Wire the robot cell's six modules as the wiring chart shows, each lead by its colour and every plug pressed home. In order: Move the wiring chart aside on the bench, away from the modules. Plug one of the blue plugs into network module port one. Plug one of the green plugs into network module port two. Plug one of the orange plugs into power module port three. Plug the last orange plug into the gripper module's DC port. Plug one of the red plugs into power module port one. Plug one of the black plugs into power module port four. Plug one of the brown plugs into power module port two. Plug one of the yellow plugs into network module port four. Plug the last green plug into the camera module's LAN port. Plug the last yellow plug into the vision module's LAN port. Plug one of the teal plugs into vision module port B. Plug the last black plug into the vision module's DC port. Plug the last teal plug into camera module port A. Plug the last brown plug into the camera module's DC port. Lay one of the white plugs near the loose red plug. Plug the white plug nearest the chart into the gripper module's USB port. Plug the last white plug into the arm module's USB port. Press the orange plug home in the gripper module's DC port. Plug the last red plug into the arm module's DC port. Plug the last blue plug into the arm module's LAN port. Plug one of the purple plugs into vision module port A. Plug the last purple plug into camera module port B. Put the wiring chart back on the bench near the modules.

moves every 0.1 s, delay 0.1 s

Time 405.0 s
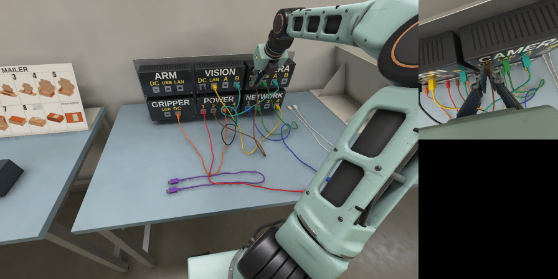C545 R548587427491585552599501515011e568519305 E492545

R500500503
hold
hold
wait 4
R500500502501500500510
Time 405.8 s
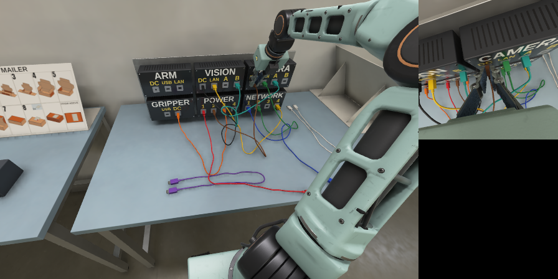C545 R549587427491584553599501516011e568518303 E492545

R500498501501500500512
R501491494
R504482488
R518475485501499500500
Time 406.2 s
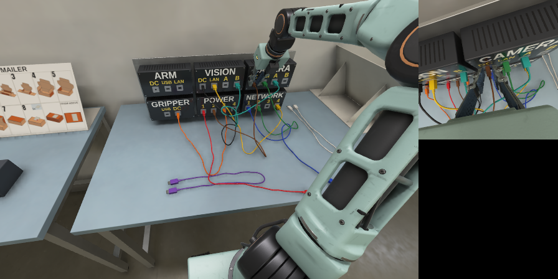C545 R549585426491584554599501516023e568518301 E492545

R534474488502498501500
R550480494503497501500e521506486
R558489502504496501504e527514494
R561494506504496501500
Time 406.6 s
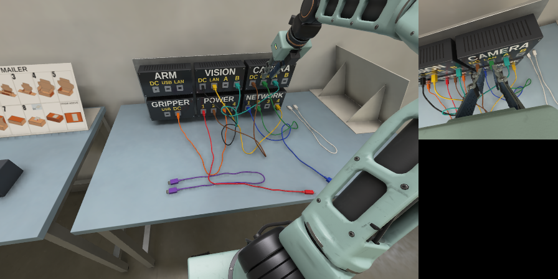C545 R563575421489582556598501518023e573517294 E492545

R562494506505497501504
R562493505505497500500
R562493505505496500500
R563495506504496501500
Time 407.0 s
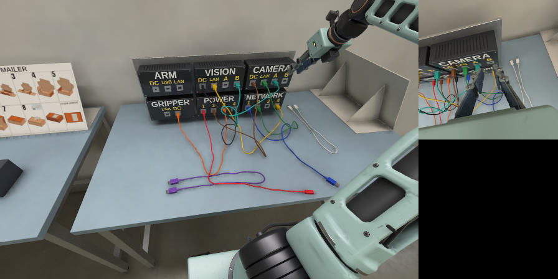C545 R589572424484578561597501524028e587527294 E492545

R560501508504497501500
R543521512504498500503
R526542516503499500503
R511555519
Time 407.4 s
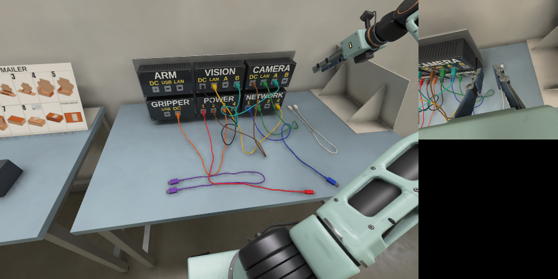C545 R614574427480574564596501529031e597541302 E492545

R501558519e508519508
R497556517
R497553516
R498544513
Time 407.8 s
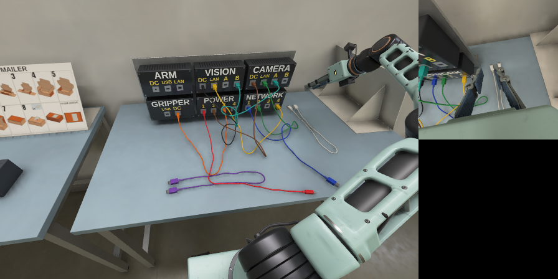C545 R617599435479573565596501530031e601552307 E492545

R498529509
R498514504
hold
hold
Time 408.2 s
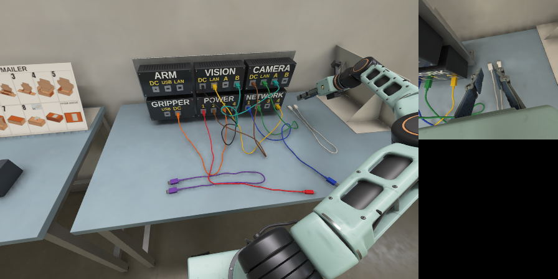C545 R615613439479573565596501529031e603559310 E492545

hold
hold
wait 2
R498512508500499500497
R495525516500498500496
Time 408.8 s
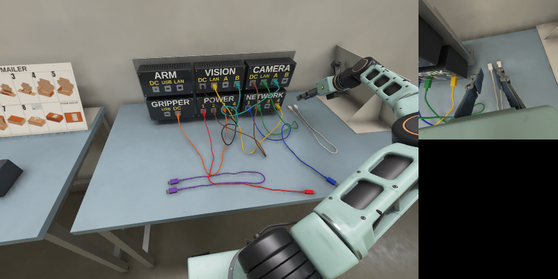C545 R616613439480573565596500529031e603558310 E492545

R492534520500497500500
R493533519500497500500
R496528513500498500500
R498523506
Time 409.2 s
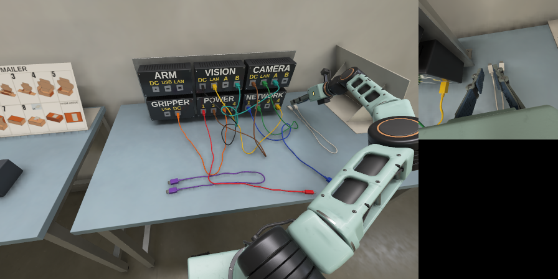C545 R613625447477573564594501533027e601569319 E492545

R500516501
R499514500
R500509500
hold
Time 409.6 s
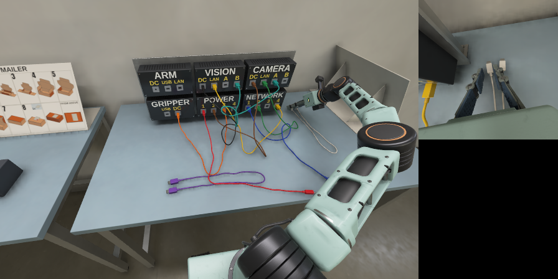C545 R612634448477573564594501534027e601574320 E492545

hold
hold
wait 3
R500502501
R500504501
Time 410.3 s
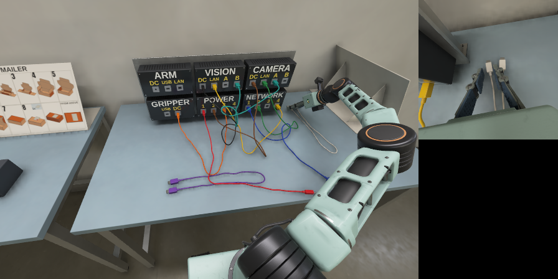C545 R612635448477573564594501534027e601574320 E492545

hold
hold
R500503500
R500505500
hold
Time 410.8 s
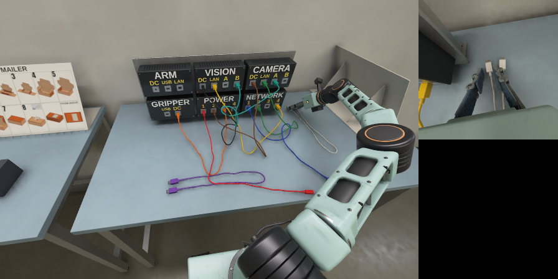C545 R612635449477573564594500534027e601575321 E492545

hold
R500503505
R500502508
R499502508
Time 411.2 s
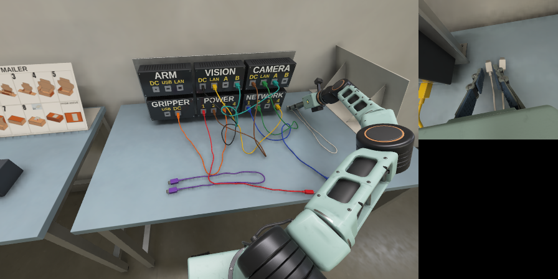C545 R613635449476573564594501534027e601575322 E492545

hold
hold
R500502501500500500490
R500502501500500500490
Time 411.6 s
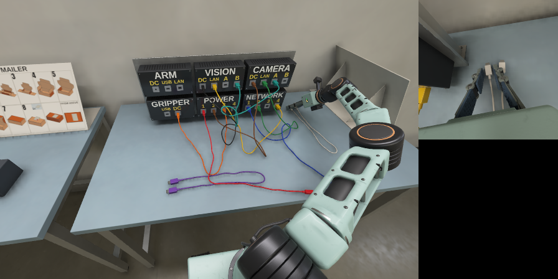C545 R612635451477573564594501534027e599576323 E492545

R500502500500500500475
R499501500
hold
hold
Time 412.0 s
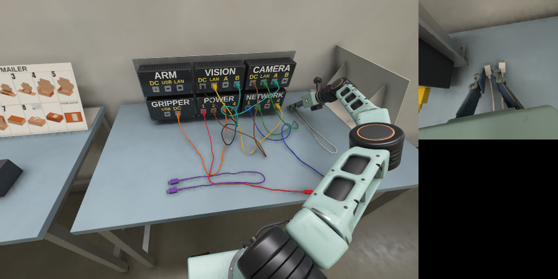C545 R612636451477573564594501534017e599576323 E492545

hold
hold
R501489493
R502476484
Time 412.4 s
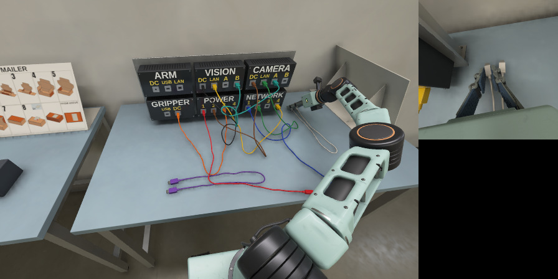C545 R612635450476573564594501534016e599576323 E492545

R505467471500498499500
R506468459499496499500
R509473449498494500500e515472458
R511478442497492500500
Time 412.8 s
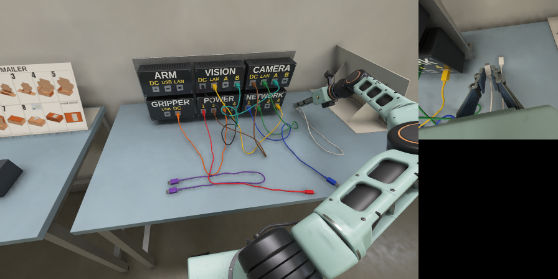C545 R615622436476574563593499537016e605565310 E492545

R511481441496491500500
R510481439496491500500
R509481437497491500500
R505483437497489499500
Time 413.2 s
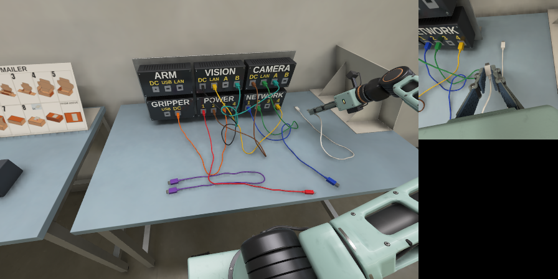C545 R619613410470577556588500547016e610555290 E492545

R497488438497485499500
R488494439497481499500
R479500440497477499500
R471505443497475499500e499498473
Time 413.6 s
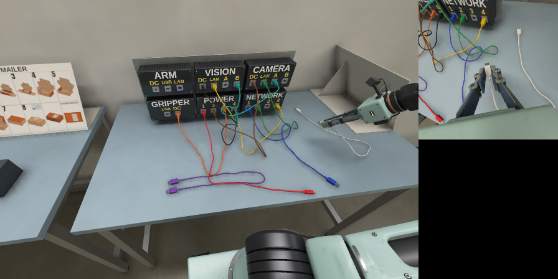C545 R617609383460579546575499566016e612551270 E492545

R464509446497473499500
R459508450497473499500
R452503457498473499500
R446497467499475500500
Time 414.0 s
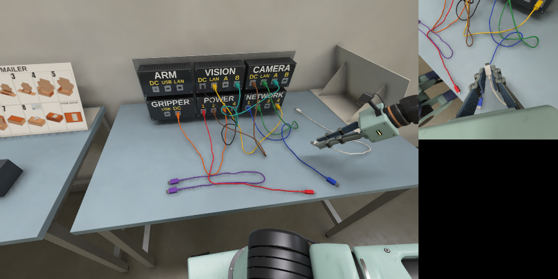C545 R601612360449582526544499590016e611550258 E492545

R442492477499479500500
R443493486499482501500
R455515491499486501500
R474540496499492501500
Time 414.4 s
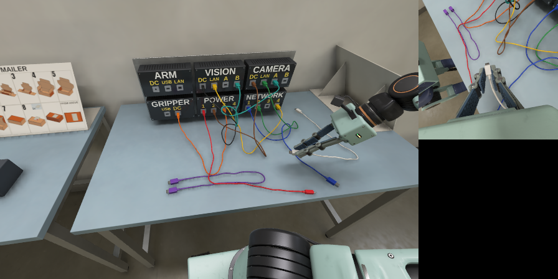C545 R577610350444583509516500599016e609546256 E492545

R488547498500496502500
R497541500
R500531500
R500521500
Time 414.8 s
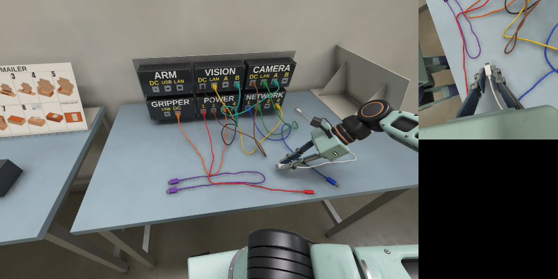C545 R572629349442581505510501599016e613554259 E492545

R500511500
hold
hold
hold
hold
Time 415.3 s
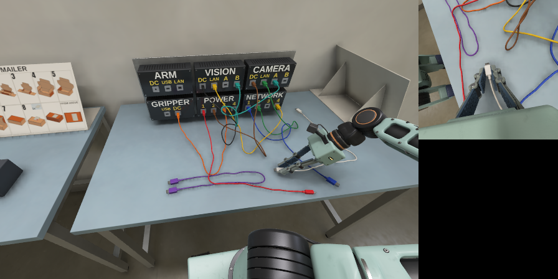C545 R572633349443582506510501599016e614556259 E492545

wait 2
R501502500500500500505
R501504500500500500518
R500503500
hold
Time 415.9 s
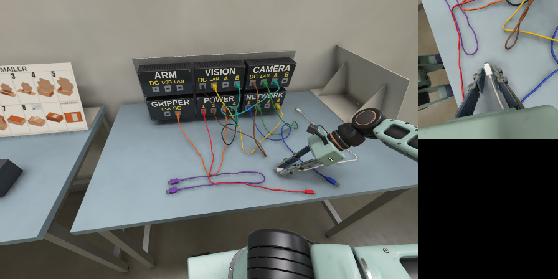C545 R572634349443582505510501599028e615557259 E492545

hold
R500498500
R501485501500501500500
R506470503500503500500
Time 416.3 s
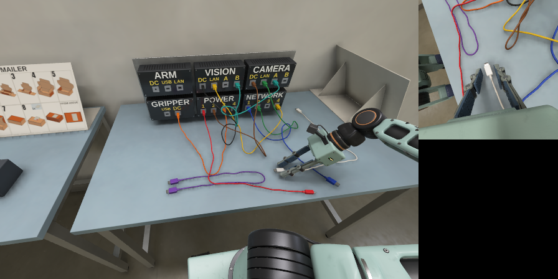C545 R572633349443582506511501599034e615557259 E492545

R521464509500510499500
R537464515500517500500
R545466522500521501500
R547470527500524500500
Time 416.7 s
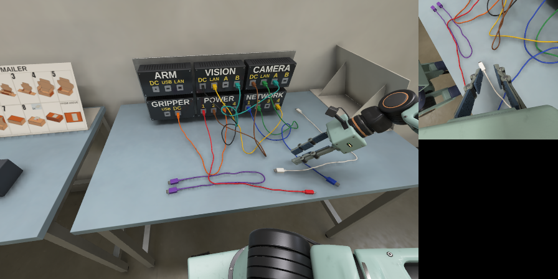C545 R584618354445582516529500596034e611550256 E492545

R545479534500526500500
R544486540500527500497
R543492545501528500500
R541496547501529499500
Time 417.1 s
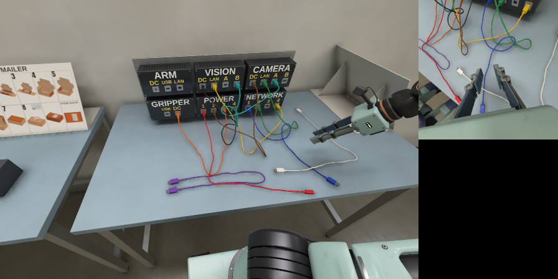C545 R603609370455582535563501578031e609546260 E492545

R539497548501529499500
R537496551501528499500
R531494554501524499500
R523491558500521499500
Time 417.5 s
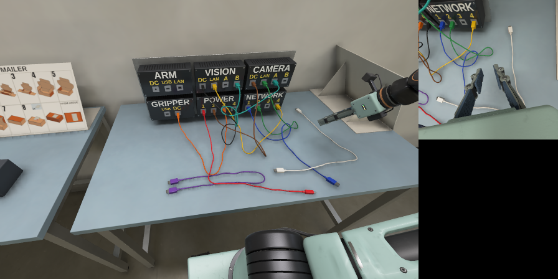C545 R619607392473582550589501546031e608544272 E492545

R513489561500517499500e487497551
R504487561501513499500e485501553
R499486561501510499500
R497489561501508499500
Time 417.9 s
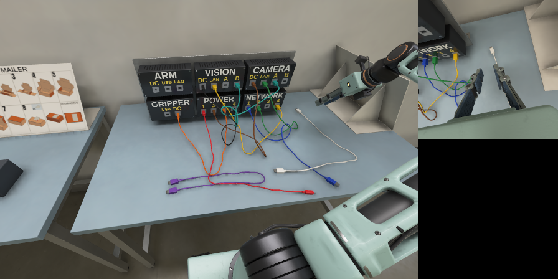C545 R624602418485582555597502525031e603545294 E492545

R496504551501507498500
R497520539501506498500
R499527522501503499500
R499527508
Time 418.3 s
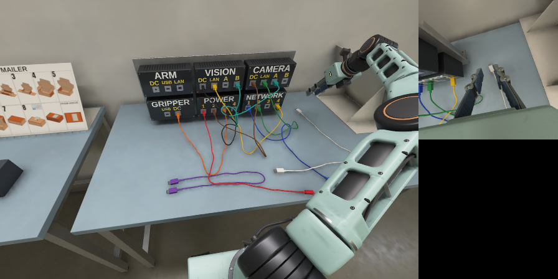C545 R622606438490582556599501516031e596553316 E492545

R500515500
hold
R499501500
hold
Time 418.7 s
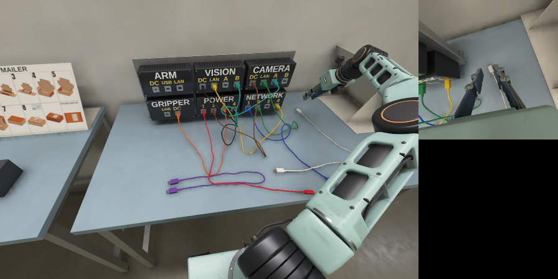C545 R622611438491582557599500516031e597556316 E492545

hold
hold
hold
R500514505503496501500
R500529509506491501500
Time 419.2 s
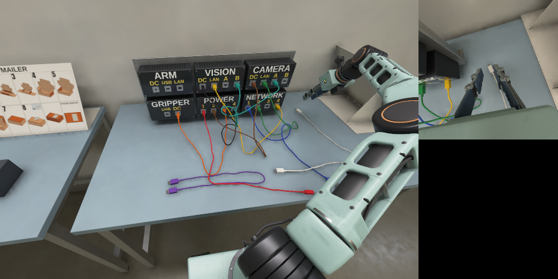C545 R622612439490582557599500516031e597556316 E492545

R501540511508489502500
R500538511509489502500
R500534508506492502500
R500525504503496501500
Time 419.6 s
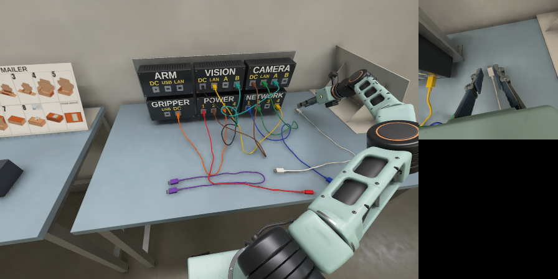C545 R622628443478574563595500532031e602570317 E492545

R499517501
R500515500
R500510500
hold
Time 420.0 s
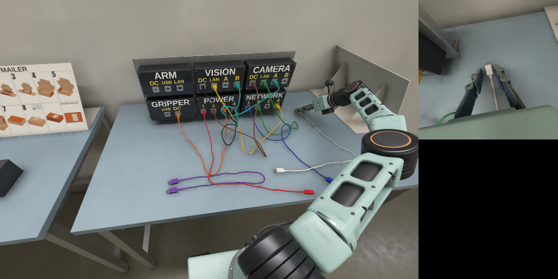C545 R622636444477573564594500534031e604577318 E492545

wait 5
R500502500500500500490
R500502500500500500490
R500502500499500500490
R501502500499500499475
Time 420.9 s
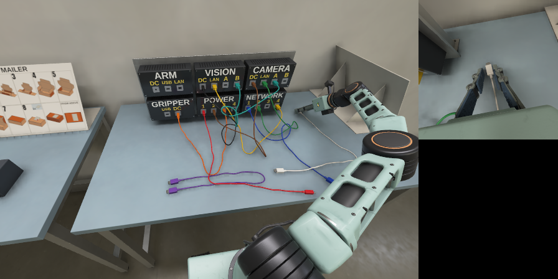C545 R622636444476573564594501534021e604577318 E492545

hold
R501502500500500500500
hold
hold
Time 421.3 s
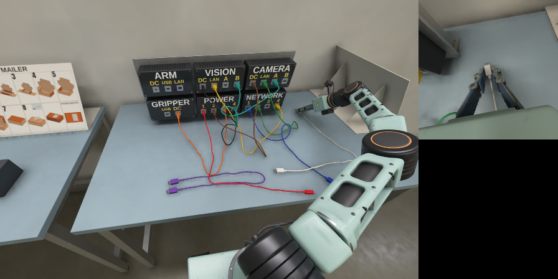C545 R622636444476573564594501534016e604577318 E492545

hold
hold
R502488492
R503475483
R502463472498501499500e506463473
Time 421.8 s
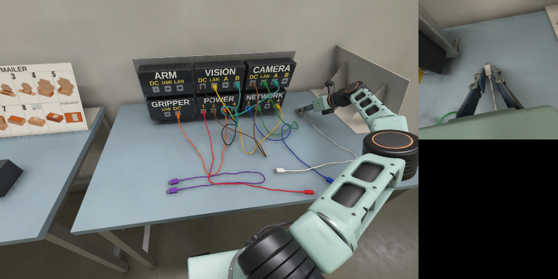C545 R622635442477573564594500534016e605575316 E492545

R500462463495502499500
R500461453493503498500
R499463447491504498500
R498464445490504499500
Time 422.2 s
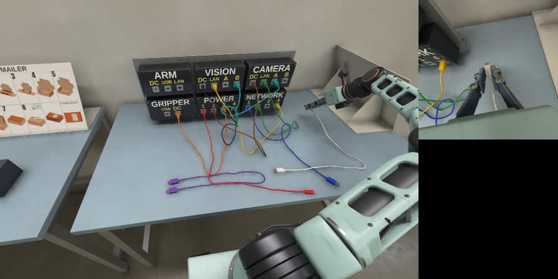C545 R623617427481577561595499530016e607556301 E492545

R498464444489504499500
R499463443489504498500
R497463444489504498500e476460470
R492464445489504499500e472462472
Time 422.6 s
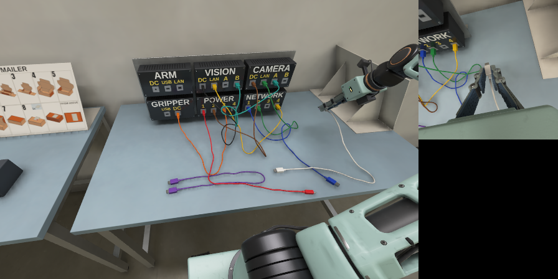C545 R623602402488585551597499523016e601537284 E492545

R485467447489504499500
R474471451488504499500
R461475455488503499500
R450483464488501500500
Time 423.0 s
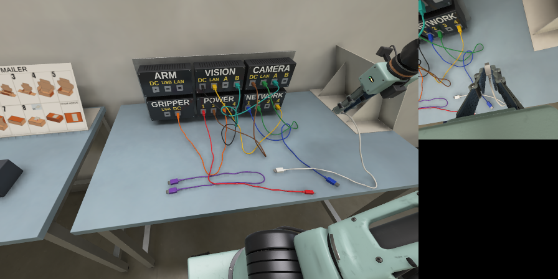C545 R617587379494592538599499516016e586520271 E492545

R443489471489500500500e454474493
R440492476490500500500e449476496
R437492476490500500500
R439494478490499500500
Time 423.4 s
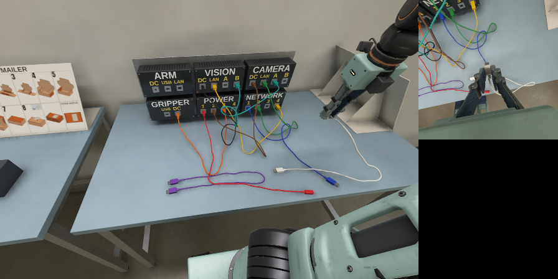C545 R593581365497597524599500515016e565508266 E492545

R441495479490499500500e470492493
R439496479490500500500e493499487
R437495478491500500500
R434496481492499500500
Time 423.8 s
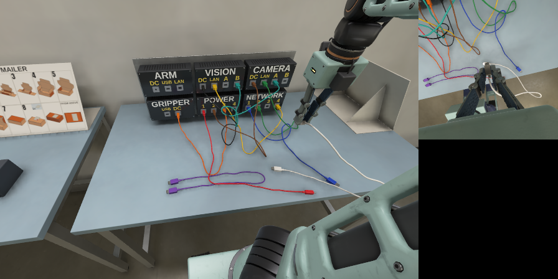C545 R568579355499599510599499515016e551504262 E492545

R434498484494499501500
R435502488496500501500
R435504490497500501500
R433506493e492498509
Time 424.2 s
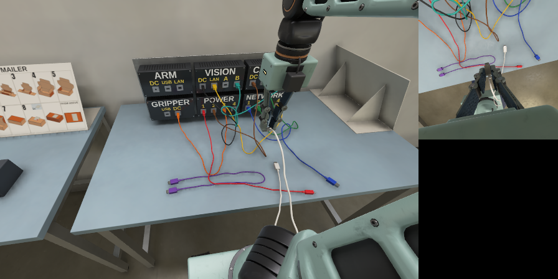C545 R540579348500600502599499515016e550504260 E492545

R433507494
R434507495
R434508496
R433509498
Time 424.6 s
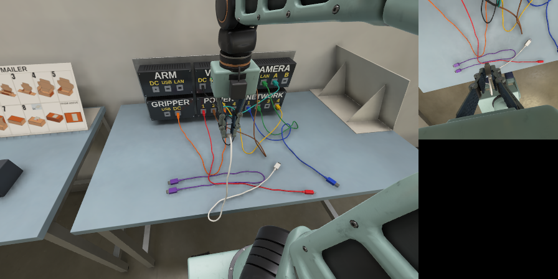C545 R511582344501600500599500515016e544503264 E492545

R434510501502500501500
R438515509506500502500
R441520519510499503500
R448525531514499503500
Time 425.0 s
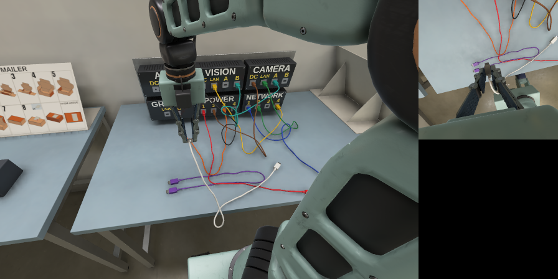C545 R483588345500600503599499515016e530502271 E492545

R456527540518500504500
R463526547521500505500
R467523552522499504500
R474513558522499504500e470508509
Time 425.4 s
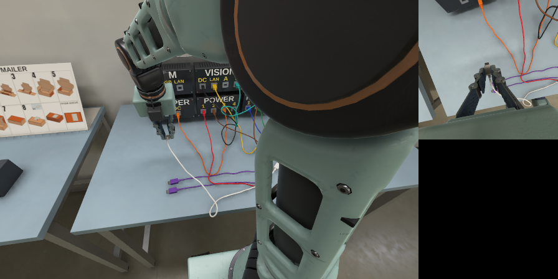C545 R463600361496596527599500514016e516504277 E492545

R481501564523498504500
R487491566522498504500
R492489564520499504500
R496509548515499503500
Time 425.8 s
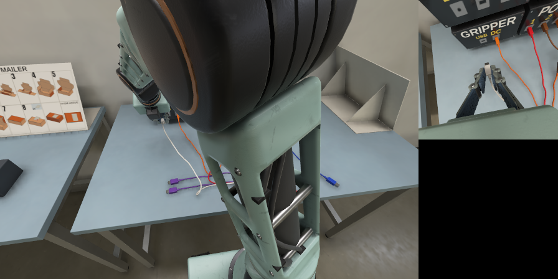C545 R454602387491583554599500516016e503508282 E492545

R498536526509499501500
R498543515505500501500
R497533511
R499516506501499500500
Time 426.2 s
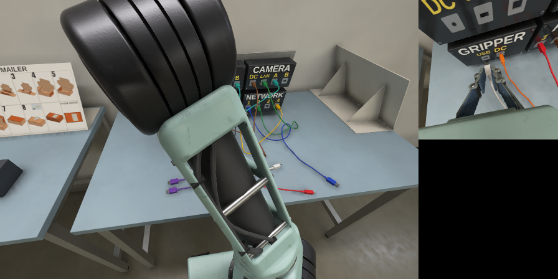C545 R453614402489575566599500516016e491515288 E492545

R500505502
hold
hold
hold
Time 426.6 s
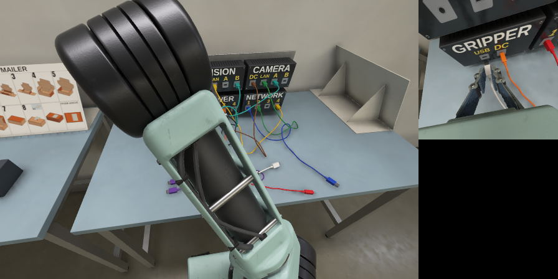C545 R452619403489574566599500517016e488517291 E492545

hold
hold
hold
R497499507500501501500
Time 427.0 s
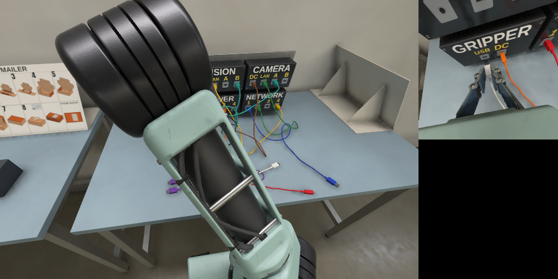C545 R452619403489574566599500517016e488517290 E492545

R495499513501501501500
R497500513
R498499509
R499499508
